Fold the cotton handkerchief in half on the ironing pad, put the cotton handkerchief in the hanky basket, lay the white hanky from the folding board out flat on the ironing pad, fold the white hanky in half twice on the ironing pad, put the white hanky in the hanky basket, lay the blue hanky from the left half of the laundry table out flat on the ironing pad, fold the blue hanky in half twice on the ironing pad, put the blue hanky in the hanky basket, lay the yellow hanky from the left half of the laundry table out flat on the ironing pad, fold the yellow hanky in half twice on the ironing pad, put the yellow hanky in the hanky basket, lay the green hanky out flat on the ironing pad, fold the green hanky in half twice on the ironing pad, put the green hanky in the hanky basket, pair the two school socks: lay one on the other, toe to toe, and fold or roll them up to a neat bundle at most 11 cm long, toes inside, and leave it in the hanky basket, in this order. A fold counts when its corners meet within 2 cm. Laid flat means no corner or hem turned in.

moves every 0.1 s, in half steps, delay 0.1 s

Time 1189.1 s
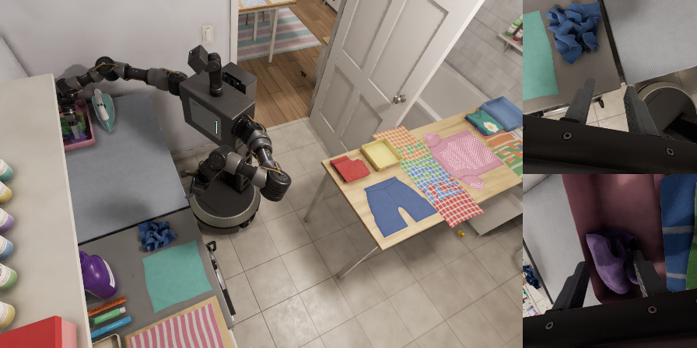C556 R277836523522574437463567565054e325764586 L448792416450587495504509600038e539738399

R495482514
R497482514
R497482512
R497484510
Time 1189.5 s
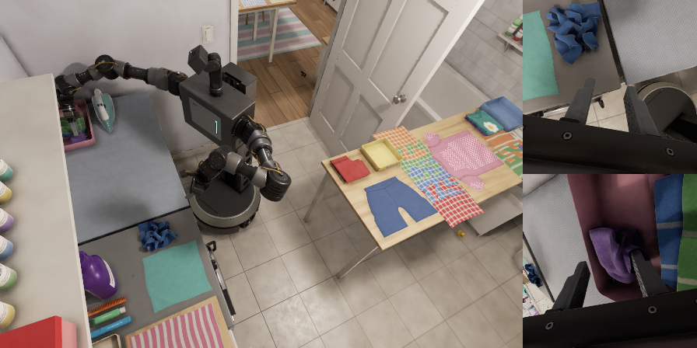C556 R276833526522574437463567565054e325762586 L448792416450587495504509600038e539738399

R497488508
R498494506
hold
R500498500
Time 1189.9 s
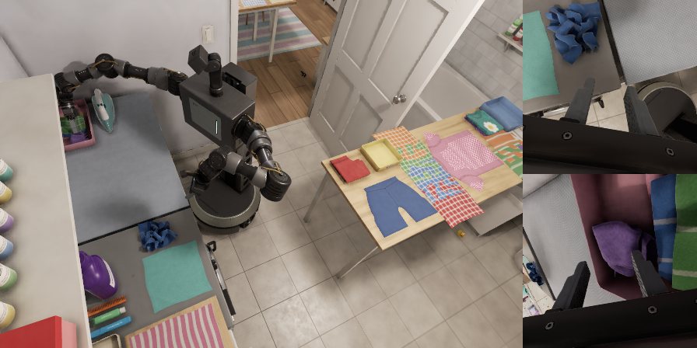C556 R276830528522574437463567565054e325760586 L448792416450587495504509600038e539738399

hold
hold
hold
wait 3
R500498500506502504500
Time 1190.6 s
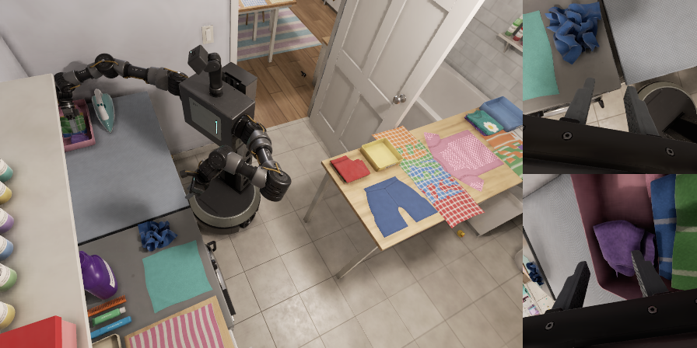C556 R276830528522574437463567565054e325760586 L448792416450587495504509600038e539738399

R500496500514502507500
R502492500519502509500
R502492498525502512504
R502492500529502514500e501478486
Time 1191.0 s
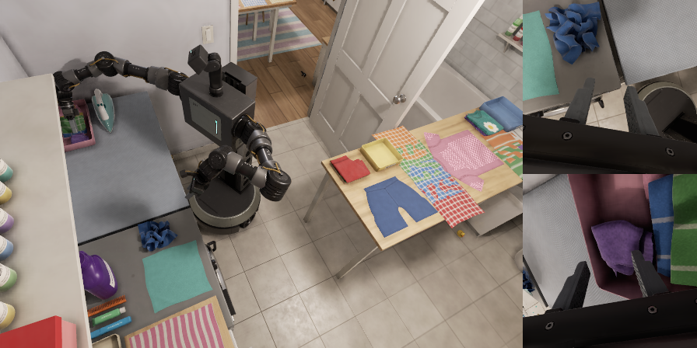C556 R276829528518581444461558572054e325757587 L448792416450587494504509600038e539738399

R500492500529502514500e499484482
R502492500529502512500e499484482
R502494500529502512500e499482480
R502500498529502514500
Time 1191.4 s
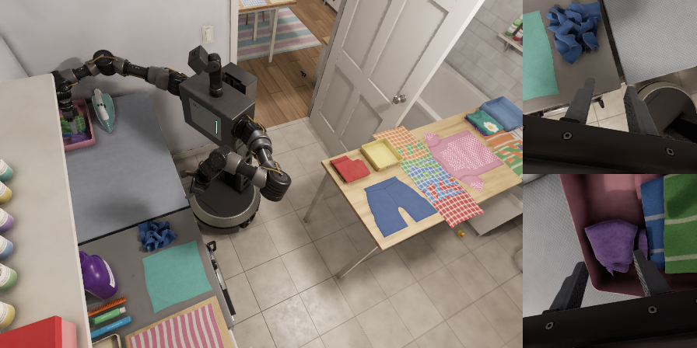C556 R276828528509592462458538582058e325753584 L448792416450587494504509600038e539738399

R502510494529502514506
R503518492527502514500
R505520492525502512500
R504524496518502507500
